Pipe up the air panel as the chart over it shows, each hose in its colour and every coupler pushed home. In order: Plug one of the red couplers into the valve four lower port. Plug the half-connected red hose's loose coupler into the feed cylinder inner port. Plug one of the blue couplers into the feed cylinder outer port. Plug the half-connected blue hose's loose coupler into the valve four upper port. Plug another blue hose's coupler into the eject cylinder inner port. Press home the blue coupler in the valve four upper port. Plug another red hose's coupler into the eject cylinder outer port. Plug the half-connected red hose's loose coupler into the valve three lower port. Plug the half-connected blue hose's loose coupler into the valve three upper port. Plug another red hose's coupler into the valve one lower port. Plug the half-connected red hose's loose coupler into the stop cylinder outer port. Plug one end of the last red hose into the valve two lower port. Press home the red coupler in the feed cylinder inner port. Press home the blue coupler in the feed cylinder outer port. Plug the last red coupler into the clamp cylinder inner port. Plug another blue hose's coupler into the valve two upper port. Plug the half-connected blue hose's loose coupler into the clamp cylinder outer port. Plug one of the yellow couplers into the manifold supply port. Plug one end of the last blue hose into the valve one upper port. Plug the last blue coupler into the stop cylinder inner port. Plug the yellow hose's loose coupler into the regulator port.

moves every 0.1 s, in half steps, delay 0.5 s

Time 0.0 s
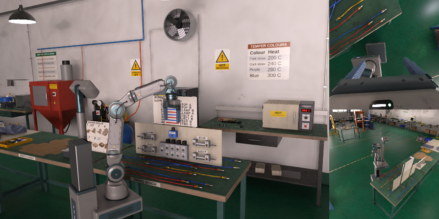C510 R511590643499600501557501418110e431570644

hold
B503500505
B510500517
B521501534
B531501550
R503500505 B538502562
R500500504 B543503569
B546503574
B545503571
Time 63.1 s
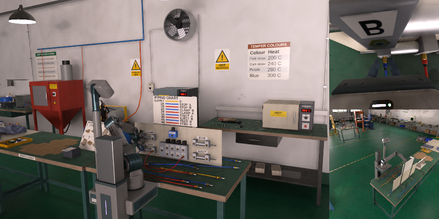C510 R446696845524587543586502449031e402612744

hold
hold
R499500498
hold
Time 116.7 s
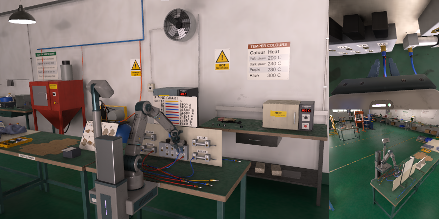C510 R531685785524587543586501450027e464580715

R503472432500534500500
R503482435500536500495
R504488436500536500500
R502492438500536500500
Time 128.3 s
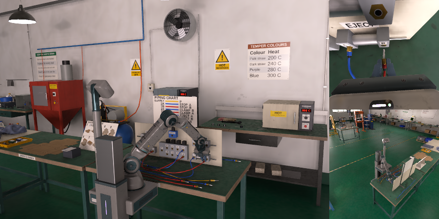C510 R575695758522588543589501454014e507594686

R504498505
R504500505
R505500506
R506500508
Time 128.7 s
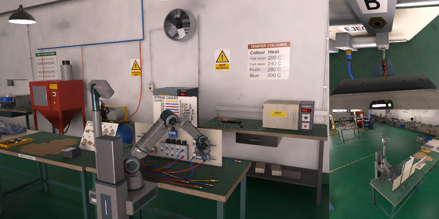C510 R577694760521589541588501453014e507595689

R505500506
R505500506
R506500508
hold
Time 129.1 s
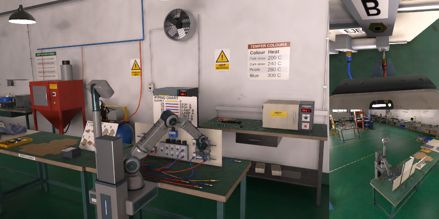C510 R577694761521589540588501453014e508595690

hold
hold
R505498506
R506498510
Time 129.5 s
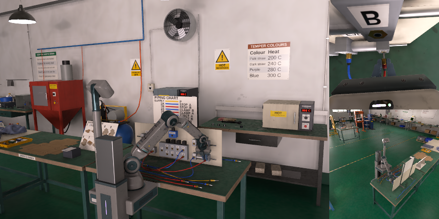C510 R578694762521589541588501453014e508596691

R507498515
R507500515
R506498513
R509498514
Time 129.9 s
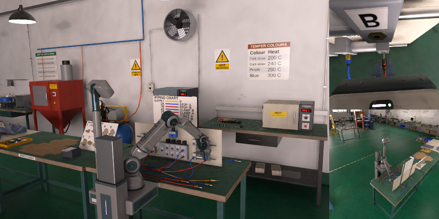C510 R578695763520589540588501453014e509597692

R511498517
R511500517
hold
hold
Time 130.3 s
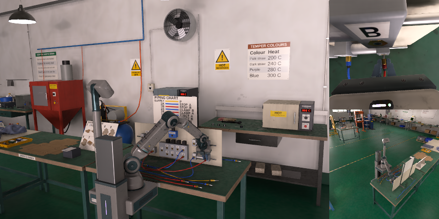C510 R579695764520589540588501453014e509597693

hold
R504500505502500499514
R503500503502500499511
R499502498
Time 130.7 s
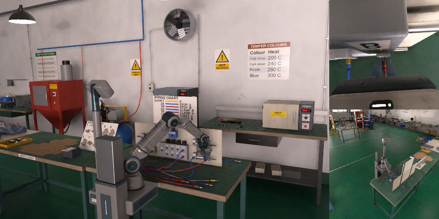C510 R580695766520590540588501453014e510598694

hold
R502498499
hold
hold
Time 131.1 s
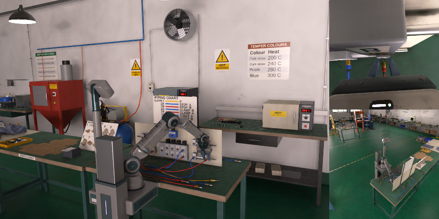C510 R581694766520589540588501453027e510599694

hold
hold
R487504482505504496503
R476506465509508495493
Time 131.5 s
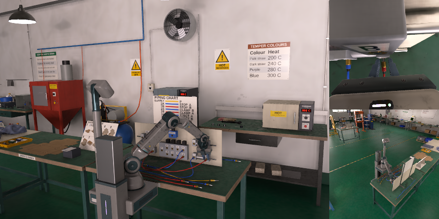C510 R581694766520589540588501453025e510598694

R470508452507506496500
R473510455503502497492
R481510469
R489506483500500500497
R496502493
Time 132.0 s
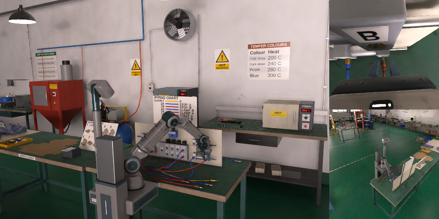C510 R579695764523588542587501451027e509598693

R498502494498500501503
R503502500
R505502506
R510500512
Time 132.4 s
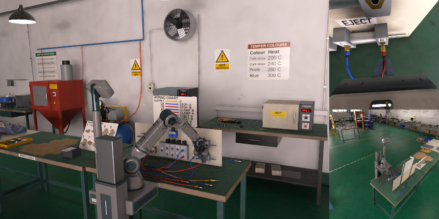C510 R574697756525586544586500449006e506593686

R510500515
R510500515
R508500519
R508498519
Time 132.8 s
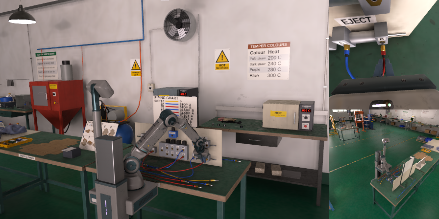C510 R574697756525587543586501449008e506593686

R510498521
R512498524
R511498522
R511498519
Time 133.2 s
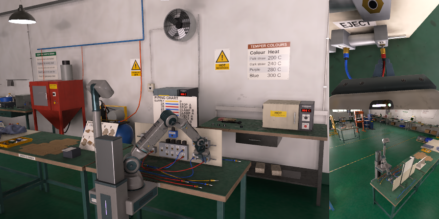C510 R576697758524587543586501449010e507594687

R510498518
R510498518
hold
hold
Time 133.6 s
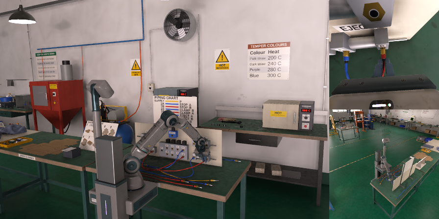C510 R577697760524587542586501449010e508595690

hold
hold
R506498510
R502500506
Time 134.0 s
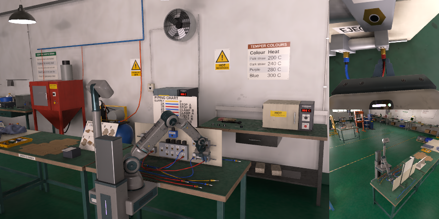C510 R577697761524588542586501449010e508596691

R499500498
R495500494503498497495
R495500494502500499495
R498500494
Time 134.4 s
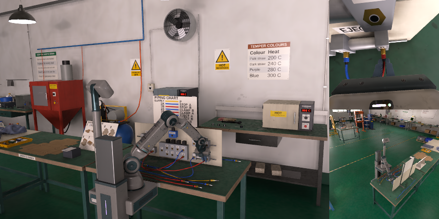C510 R577697761523588542586501449010e508596691

hold
R498498494
R496498493
R494498492
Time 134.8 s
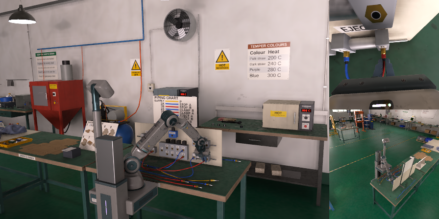C510 R577697760525587543587500450008e508595689

hold
R495498494
hold
R496498495
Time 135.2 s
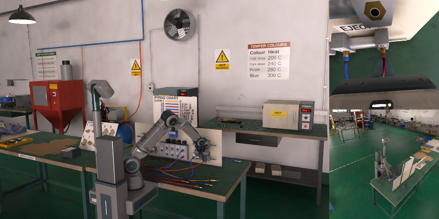C510 R576697760525587543586500449007e508595689

R497498497500498500500
hold
hold
hold
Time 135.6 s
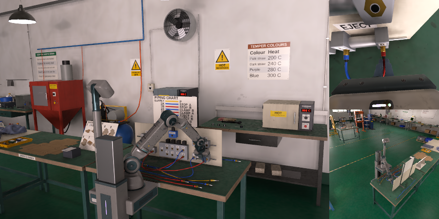C510 R576697759525587543586500449006e507595688

hold
hold
hold
hold
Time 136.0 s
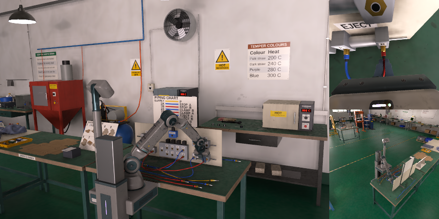C510 R576697759525587543586500450006e507595688

hold
hold
hold
hold
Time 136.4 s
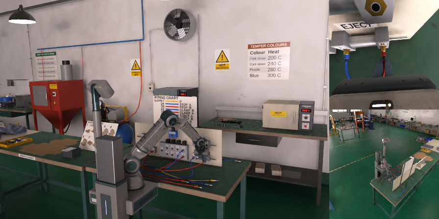C510 R576697759525587543586500450006e507595688

hold
hold
R499498498500500500521
R499496498
hold
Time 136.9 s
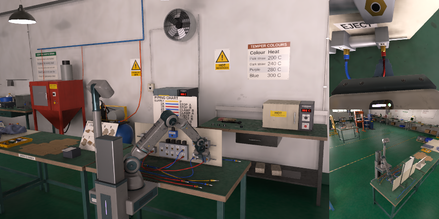C510 R576697759525587543586500450006e507595688

hold
hold
R499486498
R495470497
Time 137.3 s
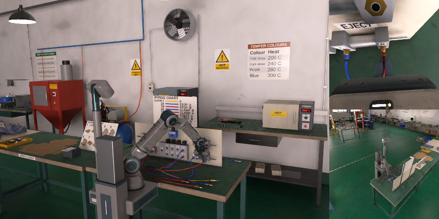C510 R576697759525587543586500450017e507595688

R484452493500496500500
R467440492500494500500
R447430490500490500500
R425430492500486503500
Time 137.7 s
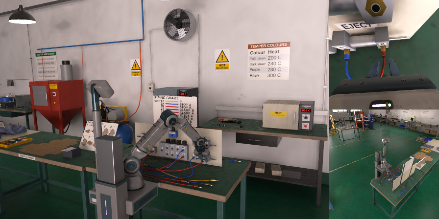C510 R576697759525587543586500450027e507595688

R414442494498482501500
R408456497500480500505
R402466499500478500500
R397470498501478502500
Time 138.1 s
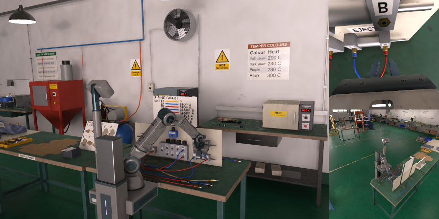C510 R572688758524586544587500452027e502589685

R392474505501476502500
R390476512498474501500e434476490
R391480519498472501500
R392486521501472502500
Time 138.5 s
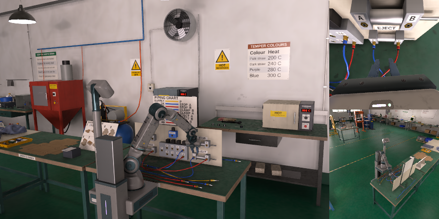C510 R555676757519587546593500462031e488580679

R393490525501470502500
R395490528500470500500
R395494531498468501500
R390498531498468501505
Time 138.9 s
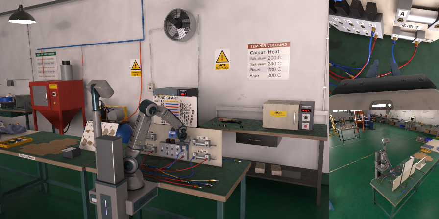C510 R533670757511587549598500478032e473574676

R389502533501468502500
R392502536501468502500
R393506535501468502500
R394508532500468500500e469500513
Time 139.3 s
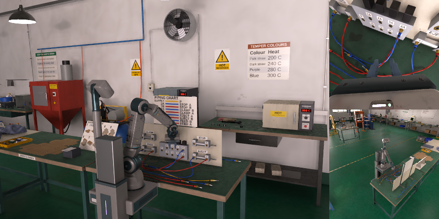C510 R511667762501587550600500499032e459571679

R391512532500468500500
R392514534500468500500e552500484
R396518535500468503503
R400520537501470502500
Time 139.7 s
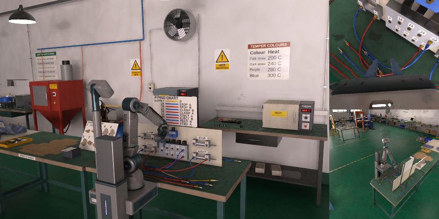C510 R489667770489587549598500522037e445570686

R393534538500468500495
R396540538500468500500
R409548535500472500500
R419558534501476502500
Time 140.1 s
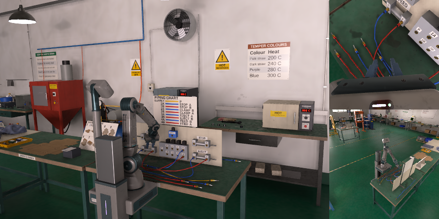C510 R466670776478587544590500544037e446570686

R434574530501480502500
R451584523500484500500
R469582513500490500500
R481572506500496500500
